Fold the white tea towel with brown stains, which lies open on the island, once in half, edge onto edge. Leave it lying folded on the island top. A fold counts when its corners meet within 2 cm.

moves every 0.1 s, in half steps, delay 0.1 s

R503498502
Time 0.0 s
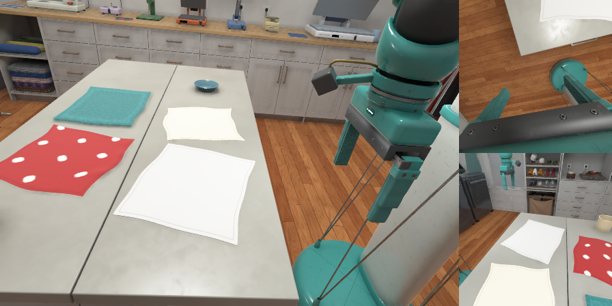C533 R551560325500600500497500600110e582494371

R503498502
R498500503500500503500
R489504505501498506500
R482508507502496507500
R476510510505494511500e494520501
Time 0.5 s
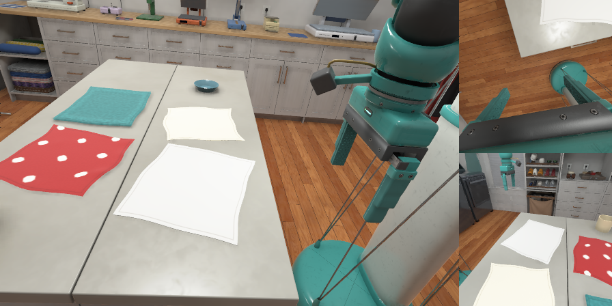C533 R550561326498600500496500600110e582495371

R469512512505494514500
R466516512505492516500
R461514513504492518500
R458516514506490519500
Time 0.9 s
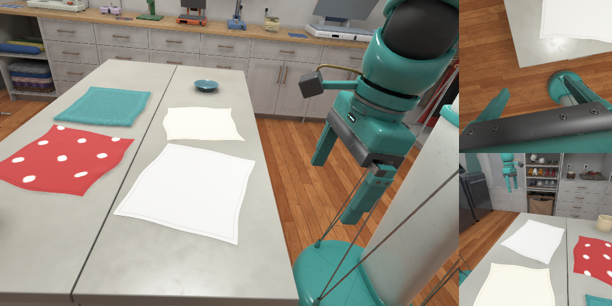C533 R543564328488599504491495600110e581500371

R455518517507490520500
R457516518506488522500
R460518521505488521500
R465520521503490520500e493564522
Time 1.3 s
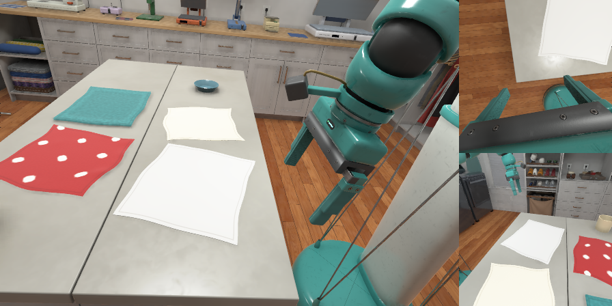C533 R533568331473596507485489598110e582510371

R465518524504490518500e491552526
R469518529503490517500e498558526
R475516534501492516500e508564526
R480514537498496513500e509560529
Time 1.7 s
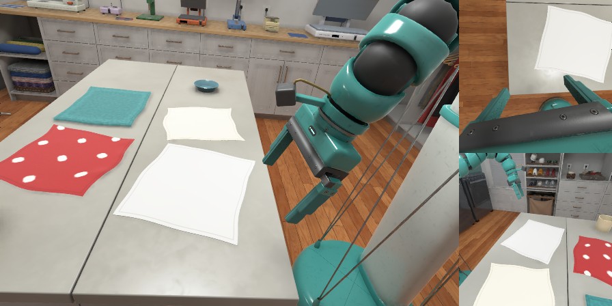C533 R526572336461592506479485597110e581522375

R481514546499498509500e509554529
R484512553495500506500e508550533
R488510558494504505500e513544537
R490514567493508502500e512538538
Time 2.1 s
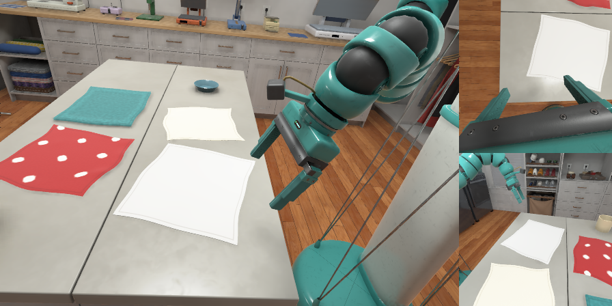C533 R522575346455589503479486597110e583534382

R491510573491510499500e512534538
R493514581491512496500e512532538
R492512586491514496500e510524537
R496516591490518493500e510522537
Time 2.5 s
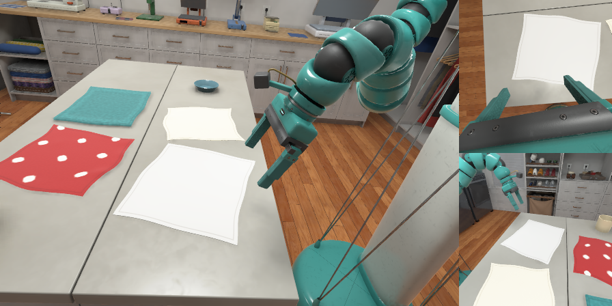C533 R520577362457590500486493599110e587542390

R500520592490520490500e507514538
R504522592491520489500e507512535
R508522590492518487500e504510532
R512524585492518487500e505506531
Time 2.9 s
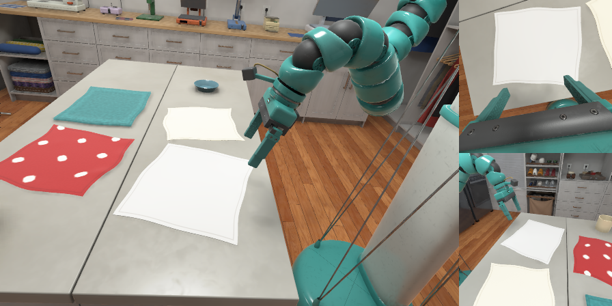C533 R519582381463593498500502600110e589546398

R512524578492518487500e503504530
R515524571494518488500e502502524
R516522559495516489500e503500522
R515518548497512490500
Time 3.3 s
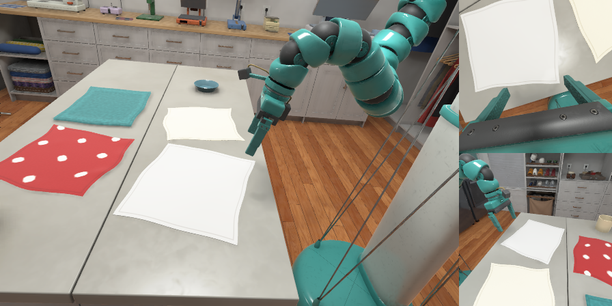C533 R522587398471596497513507599110e590547404

R513516539496510492500
R510508527496508495500
R507508515
R504504505
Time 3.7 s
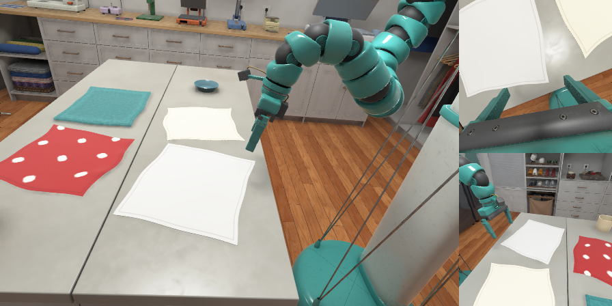C533 R524590405476597496520510597110e590548407

R502500501501500498500
R503498500
hold
hold
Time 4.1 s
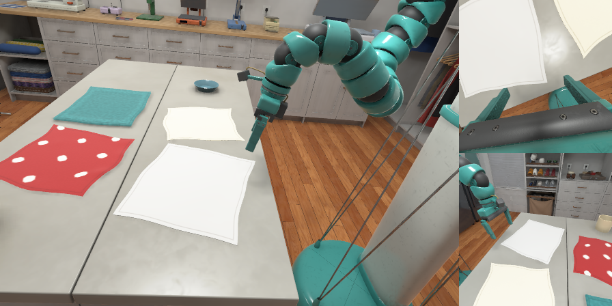C533 R524591406477597496520509598110e590548407

hold
hold
R504498498
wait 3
R503518502502500501460
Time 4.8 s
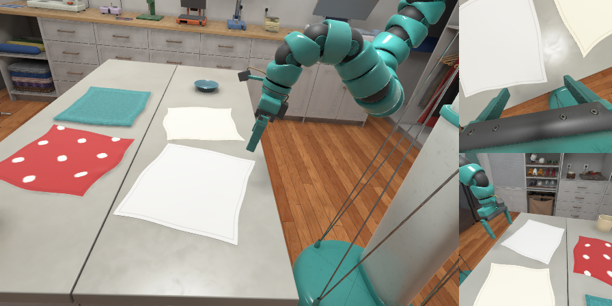C533 R524590406476597496520509598110e590548407

R504536505503500500460
R505546506503500500460
R504546505
R504546505503500500460
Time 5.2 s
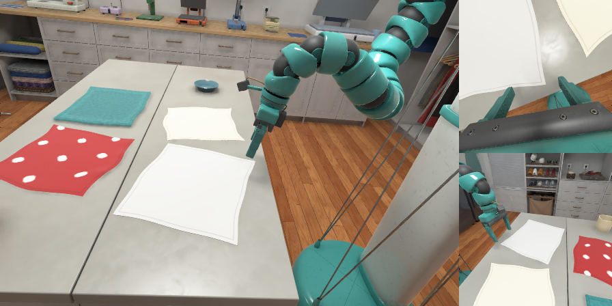C533 R525598407477597498520507598078e591552408

R504544505503500500475
R504538505
R503532502
R503524500
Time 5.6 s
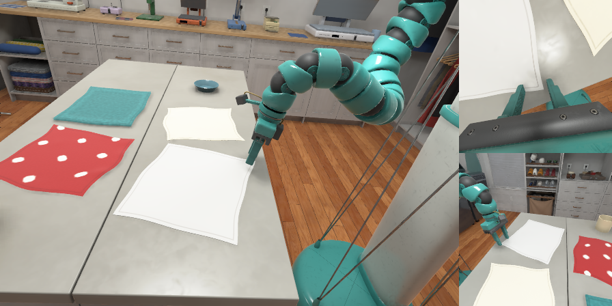C533 R525607408477597499520506598045e593558410

R500516500
R500508500
hold
hold
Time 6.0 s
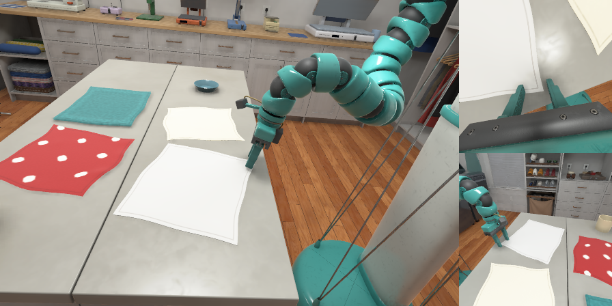C533 R525609408477597499520505598045e593560410

R499504492
R496500485
R495498479
R497498478
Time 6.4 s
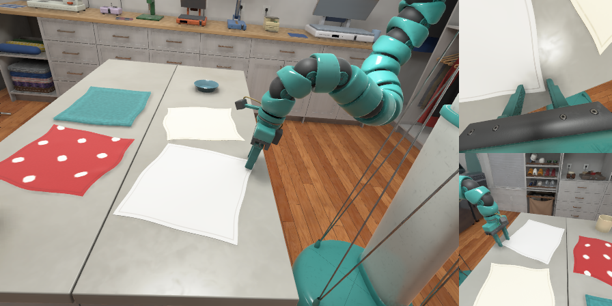C533 R525609406477597500521505598045e592560410

R499492482496500502500
R499484484493500502500
R498478489490500503500
R501476488485500504500
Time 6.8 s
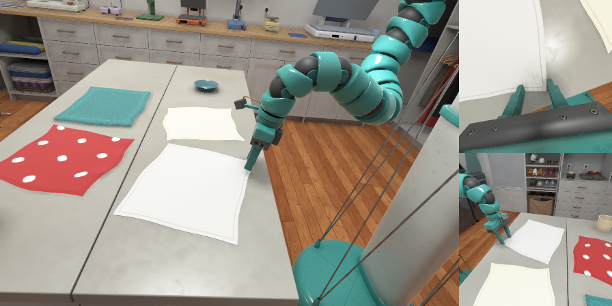C533 R524607403477597497521508597045e592559410

R499480487481500506500
R498482486479500505500
R498488486480500503500
R498496489485500504500
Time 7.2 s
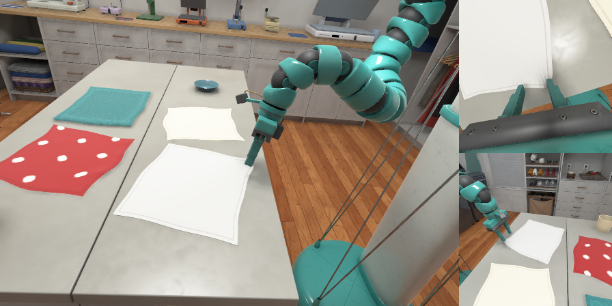C533 R523603400474595484520522595045e593556411

R501508491
R504514495497500500487
R505514506501500498500e496528509
R505510514503500500474e496528509
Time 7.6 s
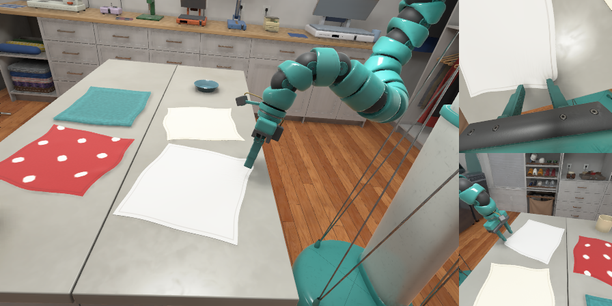C533 R523605399473594479520527594045e594557412

R505506516506500499500
R505506514506500499482
R503502512506500499500
R503502512506500499494
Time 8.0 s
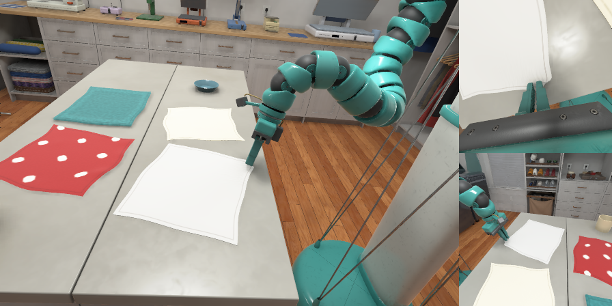C533 R524607402473595482520524595006e594560413

R505502511507500500500
R504502508507500500500
R502500504507500498500
R502496501
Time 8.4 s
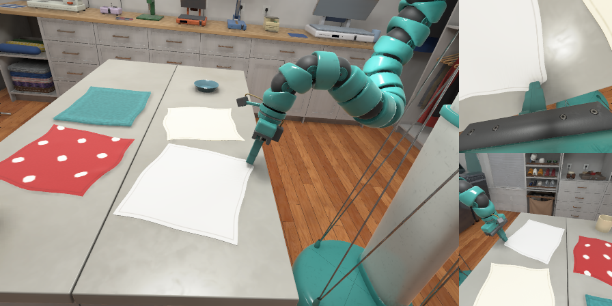C533 R524607404474596486520519596000e594561412

R505488504503500500500
R511480508
R517482517e510486497
R521492525e514490501
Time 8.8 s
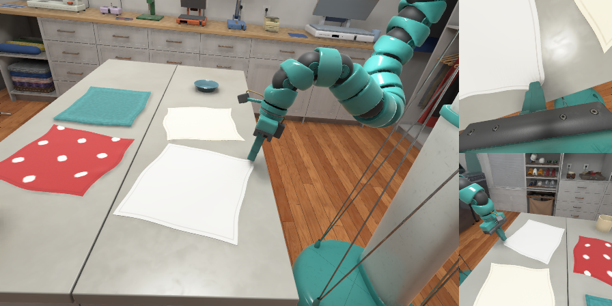C533 R525605406474596488520518596000e594560412

R523498529e519490501
R523500529
R515500516
R506500505
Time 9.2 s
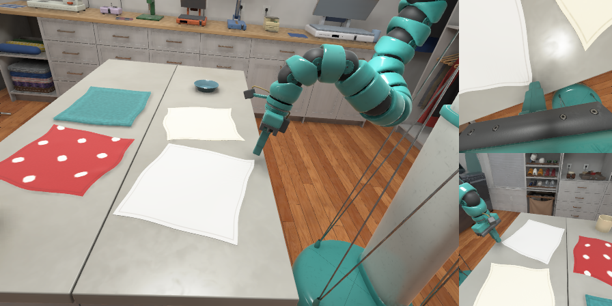C533 R530604412474596488520518596000e598558412

hold
hold
hold
R482492487503500500538
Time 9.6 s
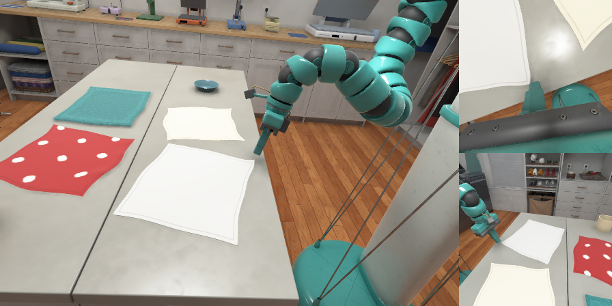C533 R530604412474596488520518596000e598558412

R464486478504500498500
R469490478506500499500
R487498483
R498502486503500500500
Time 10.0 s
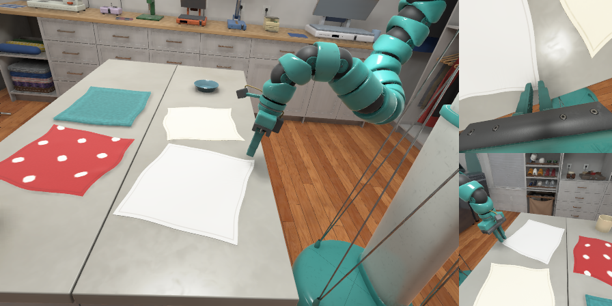C533 R524603408476597491520514597023e592557411

R499506492503500500500
R499514494
R502522494
R504522495
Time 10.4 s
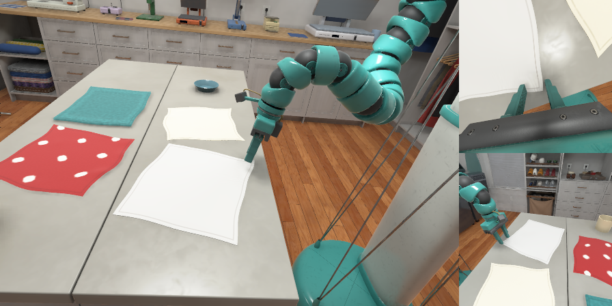C533 R524605406476597493520512597038e592558411

R501516496497500500500
R499508492496502502500
R499502487493502502500
R501494486490500503500e501506506
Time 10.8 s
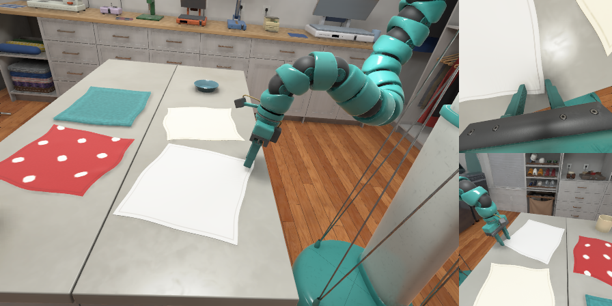C533 R524609405475596491521514597038e593560412

R498490489488500503500e499508509
R498490489488500503500e499504509
R499490487488500503500e504500508
R499492487489500502500
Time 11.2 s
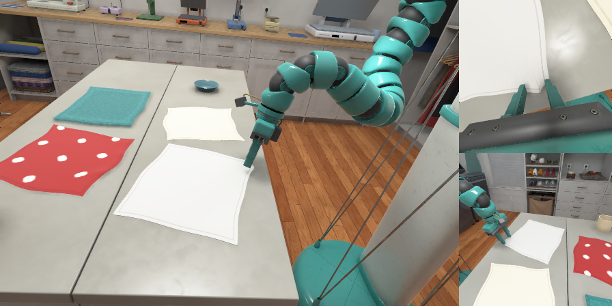C533 R523607403473595483520523595038e593561413

R499494487492500501500
R498498486
R499500487500500500488
R501504496503500500500
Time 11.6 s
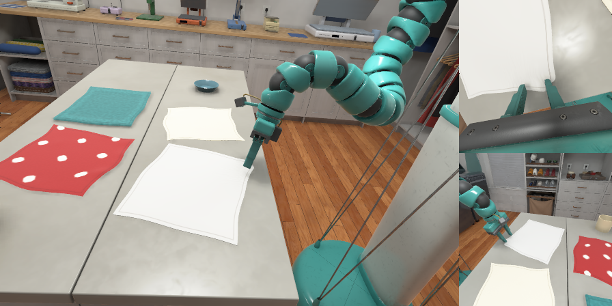C533 R523606400473594478520528594038e593560413

R502506504504500501477
R506506509506500499500
R505504511508500499469
R505502511508500499500
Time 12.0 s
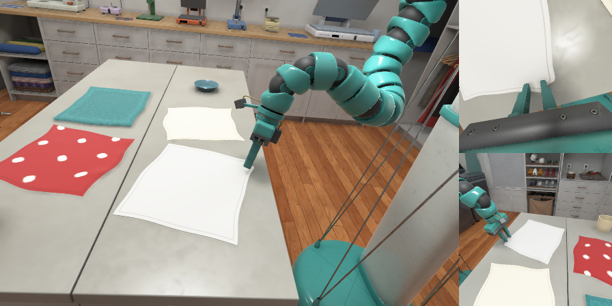C533 R523607401473595481520524595011e593561413

R505502511508500499495
R504502508508500499500
R504502505507500498500
R503500502
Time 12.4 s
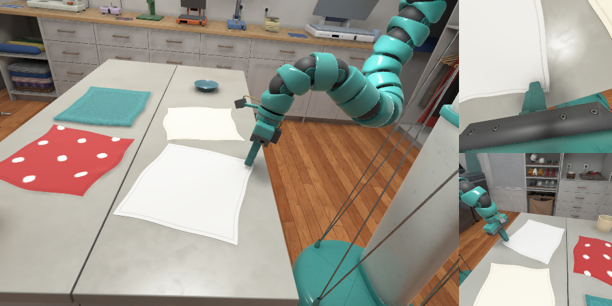C533 R523608403474596487521518596000e593561412

hold
hold
R503496500
R503484502
R507474508
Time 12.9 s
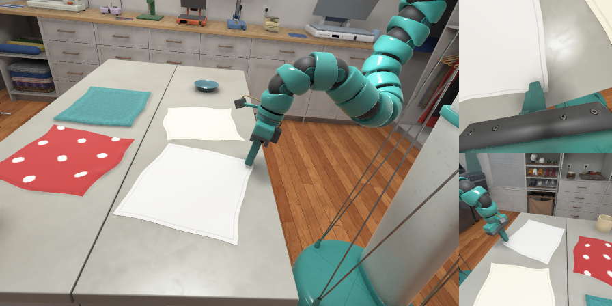C533 R523608403475596488521518596000e592561412

R516478519
R523488527e521488498
R525496530
R526500529e524492500
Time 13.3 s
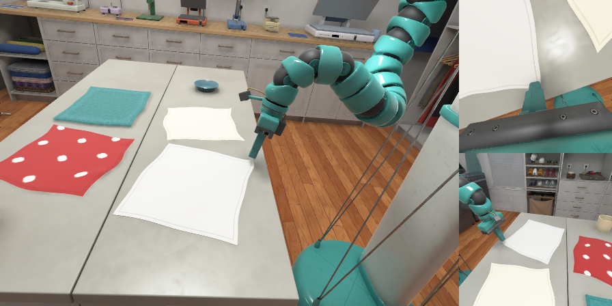C533 R527604408475596487521518596000e594559412

R517500520502500501500
hold
hold
hold
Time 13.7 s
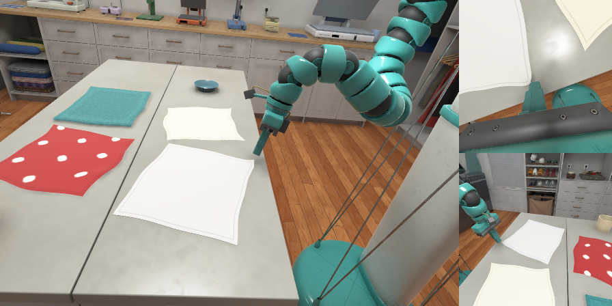C533 R529604411474596488520518596000e598558412

R494496491504500495534
R486494485508498489500
R481494481511498488500
R480496483511500488500
